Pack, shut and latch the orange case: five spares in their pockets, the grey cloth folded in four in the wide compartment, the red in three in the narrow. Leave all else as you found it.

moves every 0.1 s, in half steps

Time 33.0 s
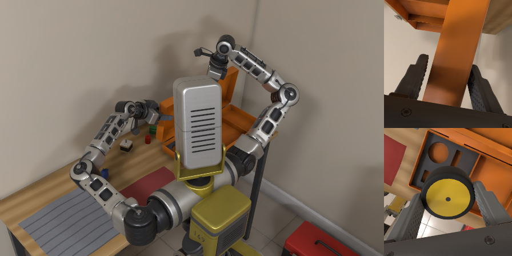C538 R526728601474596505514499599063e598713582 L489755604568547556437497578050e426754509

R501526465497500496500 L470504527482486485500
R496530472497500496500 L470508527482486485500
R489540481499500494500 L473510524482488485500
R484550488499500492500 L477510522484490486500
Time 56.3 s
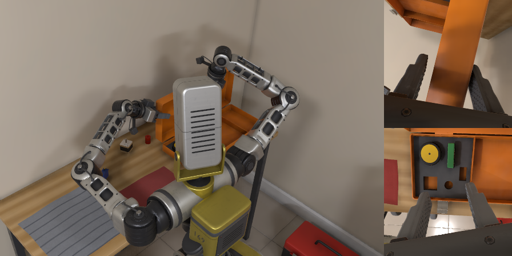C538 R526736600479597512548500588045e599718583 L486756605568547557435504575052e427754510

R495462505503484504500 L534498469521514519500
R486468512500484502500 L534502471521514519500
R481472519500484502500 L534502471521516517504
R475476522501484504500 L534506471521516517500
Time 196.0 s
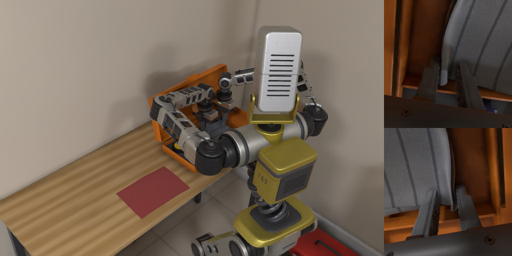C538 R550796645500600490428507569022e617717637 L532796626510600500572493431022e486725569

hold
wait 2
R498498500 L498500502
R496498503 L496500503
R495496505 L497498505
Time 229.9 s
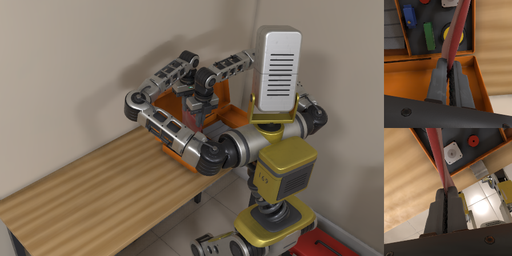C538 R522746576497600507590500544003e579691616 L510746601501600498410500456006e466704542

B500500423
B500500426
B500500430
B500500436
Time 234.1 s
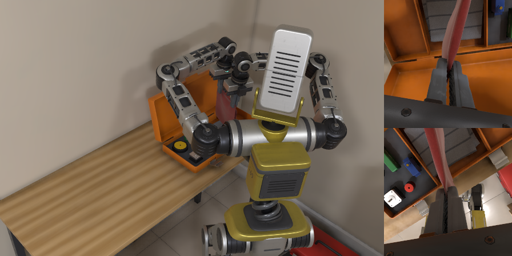C538 R557748612496599511591499542003e630697614 L545747637500600504409502458006e489705590

R525504533504482499500 L510504525502482502500
R525504535502480500500 L510504525502482502500
R525504535502480500500 L510504525504480499500e519492507
R528506536504480499500 L510506527504478499500
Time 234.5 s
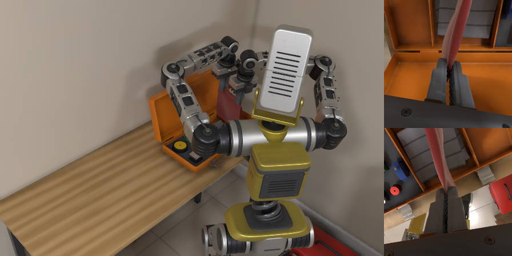C538 R563748620494599512583498555003e637700615 L547748642499600506417502445006e493704592

R532508536504478499500 L512508527504478501500
R532510538502478500500e538510500 L514510526504480501500
R530510538504480499500 L516510524506480499500
R527512534504482499500 L516512524506482499500
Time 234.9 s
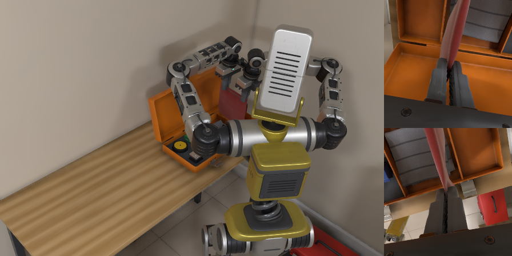C538 R569750627493599513575497566003e644703615 L550750647498600508425504434006e498704595

R527516530504484499500 L516514524504486501500
R525516529504490499500 L517516522504490501500
R520518523504496499500 L517520518504494499500
R515524518504498499500 L515526516504498499500
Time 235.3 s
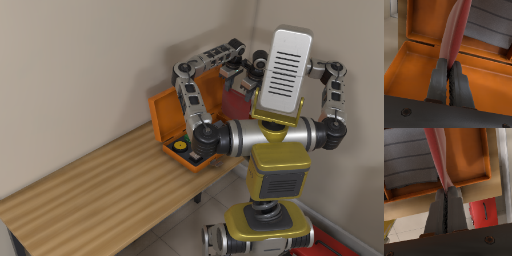C538 R574754633492598516569494572003e649706615 L554754652496599511431505428006e503706597

R512530512 L510530515504500499500
R507530507502500500500 L507530507
R500526502 L502524502
R498520500 L500518500
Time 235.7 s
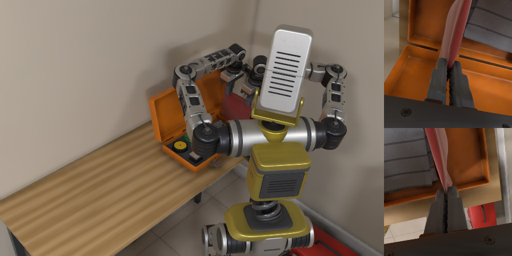C538 R575761635492598517569493572003e651709616 L555760654497599513431507428006e504709598

R500514500 L500514500
L500508500
hold
R500500500 L500500500
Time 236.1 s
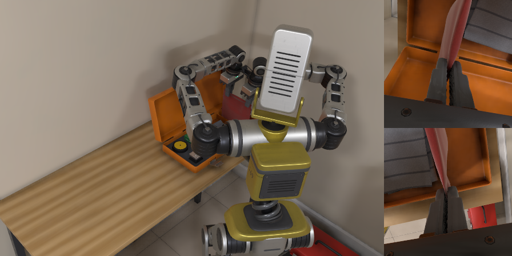C538 R575762635492598517569493572003e651710616 L555762654497599513431507428006e504710598

hold
hold
hold
hold
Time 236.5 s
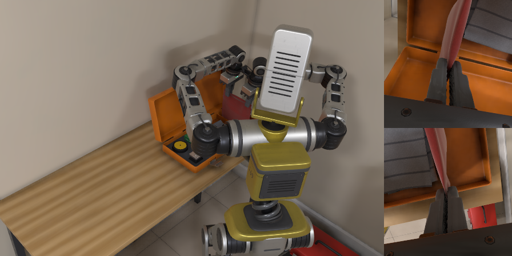C538 R575762635492598517569493572003e651710616 L555762654497599513431507428006e504710598

hold
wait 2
R500506500 L500506502
R500514500 L503514504
R505520503 L505520505
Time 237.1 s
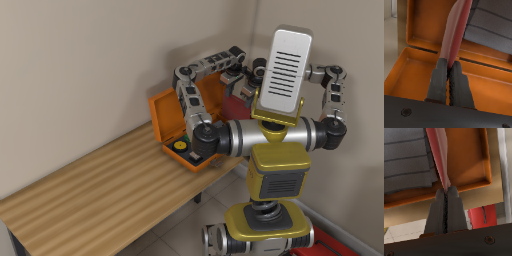C538 R575763635492598517569493572003e651711616 L555763654497599513431507428006e504711598

R509520509 L509522509
R514520514 L512522514
R517518518 L515520518
R517518518 L517518520e527504506
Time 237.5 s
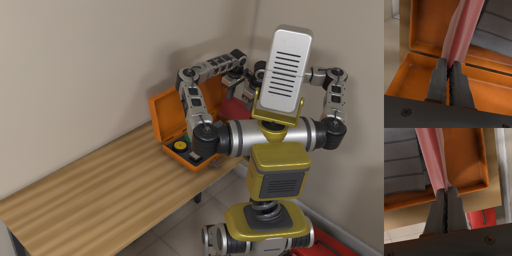C538 R578768638492598517569493572003e654713616 L558768657497599512431507428006e508714600

R517518518e512504498 L517518520502498500500
R517520518 L517518518
R515520516 L515520516
R515522516 L515520516
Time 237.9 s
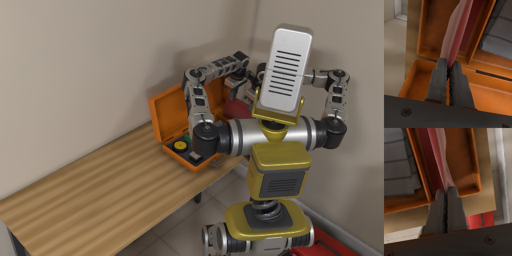C538 R582772641492598517569493572003e656715616 L562772661497599513431507428006e514715601

R517520516 L517520516
R517520516 L517522516
R515520516 L515520516
R515520516 L515520516
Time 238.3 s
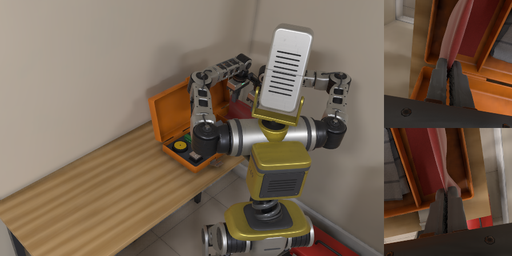C538 R585776644492598517569493572003e658718615 L565776664497599513431507428006e520718602

R515520516 L515522516
R515520516502500498500 L515522516502500498500
R514520514 L515520516
R512518512 L512518514
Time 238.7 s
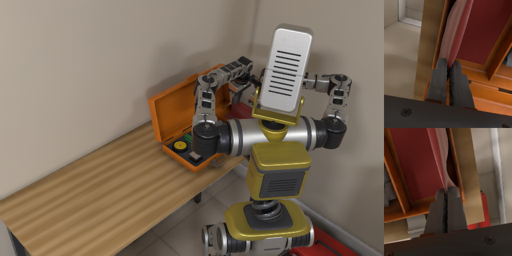C538 R588781648493598517569492572003e660720615 L568781668498599513432508428006e526722602

R512516510 L510516511502500500500
R509512509502500500500 L507512507
R505508505 L505506505
R502504502 L503504504
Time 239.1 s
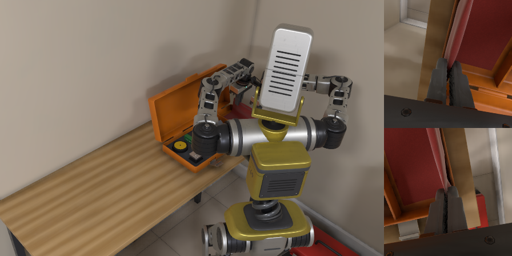C538 R590784650493598518569491572003e661721615 L570784669498599514432509428006e530724602

hold
L500500500
hold
hold
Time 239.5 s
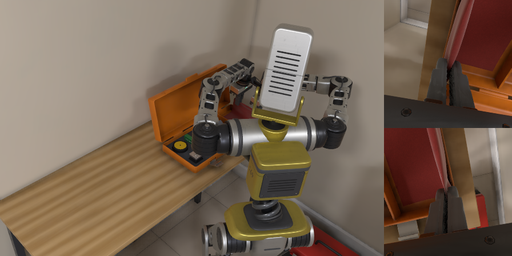C538 R590784650493598518569491572003e661722615 L570784670498599514432509428006e531724602

R498500498 L495500497502502500500
R493502497502498498500 L493502493502502498500
R489506492503498495500 L488506490503502495500
R486508488505500495500 L488508488503500495500
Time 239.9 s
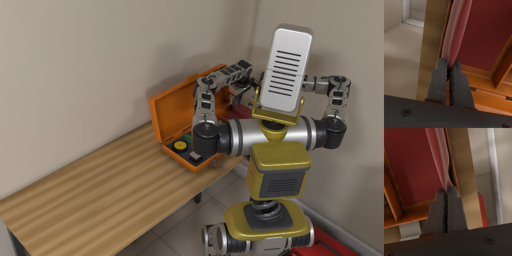C538 R588785649495598520568489572003e659722615 L568785668500599516431512429006e525724603

R486510486505500495500 L486508486503500495500
R486512486503500495500 L488510486503500495500
R488514486504500497500 L488514486503500495500
R488514486506500497500e484496504 L488516488505500495500
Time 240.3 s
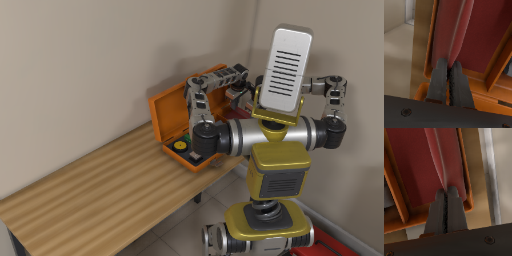C538 R586787646498597523568484571003e656722616 L566787665503598519431516429006e516724602

R488514488505500495500 L488516488505500495500
R488512490505500495500 L488516488503500495500
R490514489503500495500 L488516488503500495500
R492516487503500495500 L488516488504500497500
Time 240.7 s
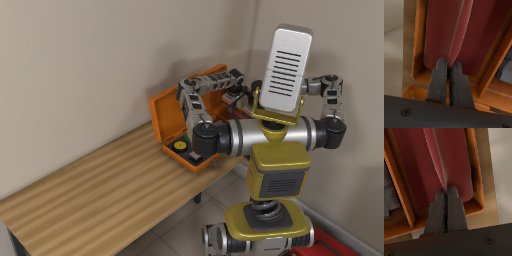C538 R583790643501596526568480571003e652722617 L563791662506597523432521430006e508726601

R490516487503498495500 L488516490504500497500e475498494
R490516489504498497500 L490516489503500495500
R490516489504500497500 L491514491503500495500
R490516489504500497500 L490516489504500497500
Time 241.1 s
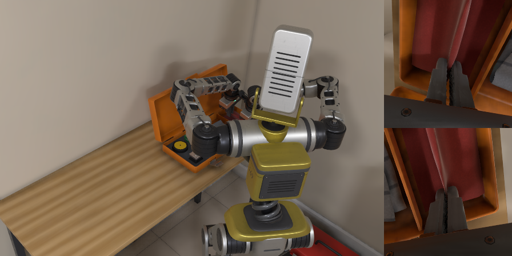C538 R581793641503596529567477571003e649724618 L561793660509596525433524430006e503726600

R493516491502500498500 L493516491
R495514495502500498500 L493512495502500498500
R495510495 L495510497
R495508497 L495508497
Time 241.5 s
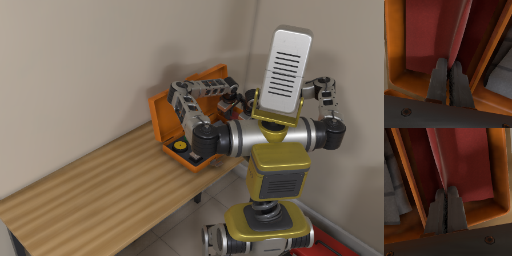C538 R580797639505595530567475570003e647725618 L560797659510596526433526430006e500728599

hold
hold
L500500500
hold
R500500500500500500518 L500500500500500500514
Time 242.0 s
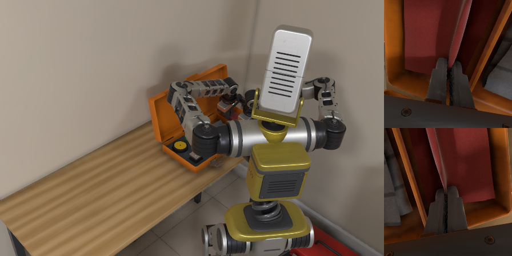C538 R579797639504595530567475570003e646726618 L559797659510596526433526430008e500728598

hold
hold
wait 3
R500498498502500498500 L500496498
R497492494502502498500 L499492496
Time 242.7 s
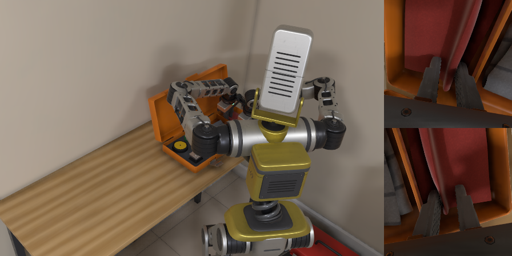C538 R580797639505595530566474570021e646726619 L559797658510596526433526430020e500728598

R493486493 L497486494
R493482493e496486501 L495482493500500502500
R495480491 L497478490
R496476488498500502500 L496474488498500502500
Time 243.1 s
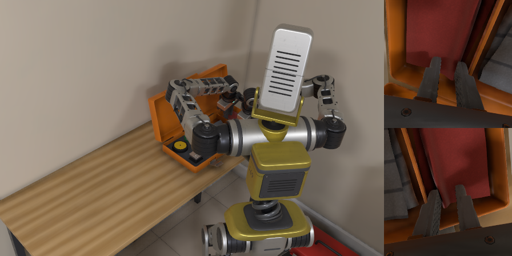C538 R578793638506595531567473569021e645723619 L559793657509596527433526430020e498725598

R496470488496500503500 L498470486496500503500
R498464488495500505500 L498464488495500505500
R502462486495500505500 L502462488495500505500
R504464487495500505500 L504464487495500505500
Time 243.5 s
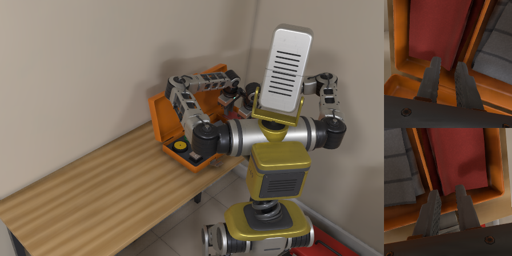C538 R578786635503596528568478570021e648720618 L558785654506597524432522430020e498721598

R507462491495500505500 L506464489495500505500
R507462491495500505500 L509464491495500505500
R509464491493500505500e519478493 L511462490493500505500
R509464493493500505500 L509464491493500505500
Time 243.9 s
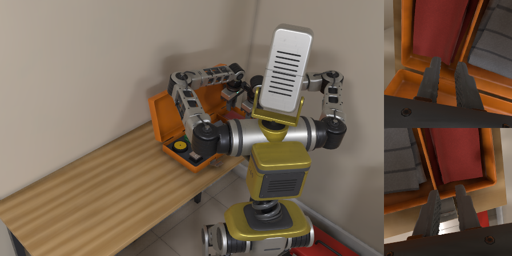C538 R579779633499597524568483571021e652716617 L560778652503598520432517429020e501717598

R507468493495500505500 L507468493495500505500
R505474493497500505500 L507474493497500505500
R505482495496500503500 L505480495497500505500
R505488495 L504486497
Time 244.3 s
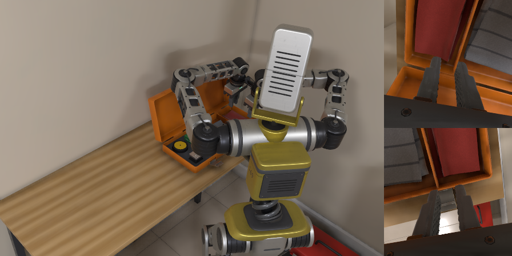C538 R581772631496598521569488571021e655714616 L561772650500599517431512428020e504714599

R502494498
R500498500500500502500 L502498500
hold
R500500500
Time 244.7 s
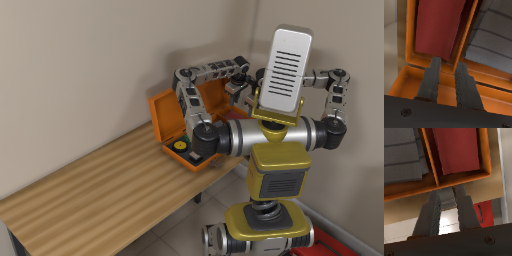C538 R581771631495598520569489572021e656714615 L562770650499599516431511428020e504713599

B499500501
B493500509
B481500524
L497500496 B468499541
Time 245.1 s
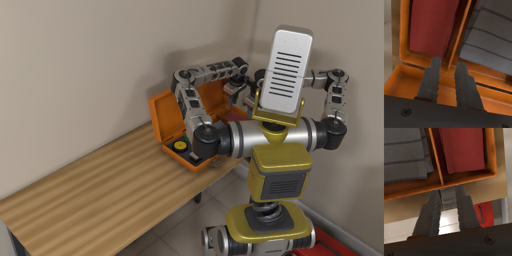C538 R579771629494598520567489573021e653714614 L560771648499599516432511427020e502713593

R497498496 L497498496500500500500 B457498554
L498498498 B451497563
B448497567
B448497566
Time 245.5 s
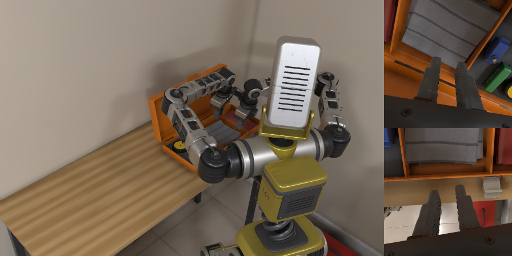C538 R564771605491598519552489585021e640714606 L541771620496599515448511415020e496713558

B452497560
B461498550
B472499536
B485499520
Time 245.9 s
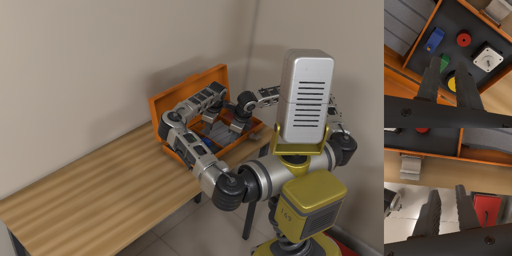C538 R556771584488598517538489592021e631714597 L531770595493599514462511408020e496713527

L500502502
R503502504 L503502504
hold
hold
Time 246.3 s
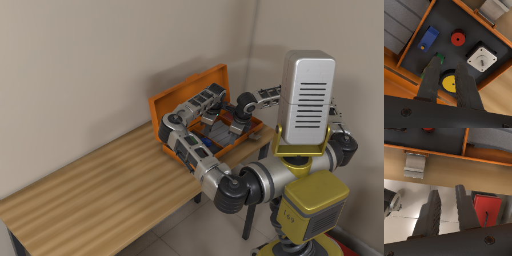C538 R556771584488598517537489592021e631714597 L531771594493599514463511408020e496713525

R500498498
hold
hold
hold
R503494506502496500506 L493498493500496500503
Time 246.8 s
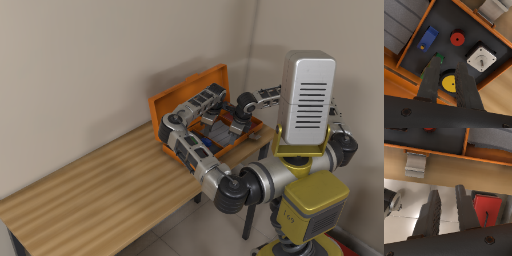C538 R556771584488598517537489592021e631714597 L531771594493599514463511408020e496713525

R504488512506490499500 L486494486498492498495
R503482518510486500500 L479490479498490498500
R504478524512482500503 L474490474498488498500
R502472530512480500500 L469490468497484496500
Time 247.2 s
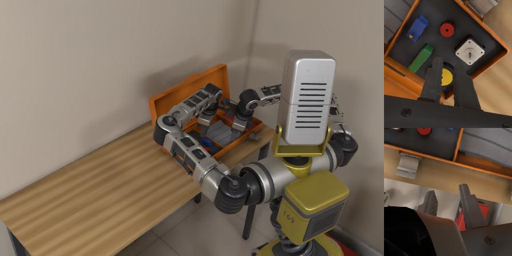C538 R557766588485596523526482595030e633712597 L526769589493599512471510405015e492712522

R501470532514478498500 L466490465497482496496
R501468534516476498500 L464490463495482497500
R499468535516474500506 L462492461495484497500
R497466535516476500500 L462494461495484497500e470492464
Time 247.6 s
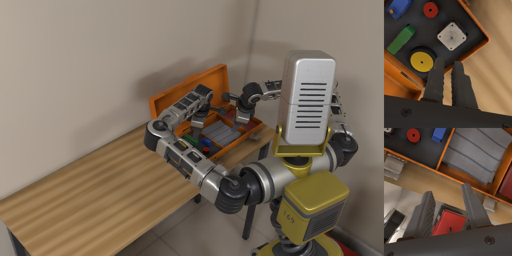C538 R557759595481593530508471595036e637709596 L518767581495599509484508402011e485712514

R493466533514476500503 L462496463498484498500
R487464534514476500500 L464498461498482498500
R483462537516476500503 L463502459495482497497
R480456539518474499500 L459500456495482497504
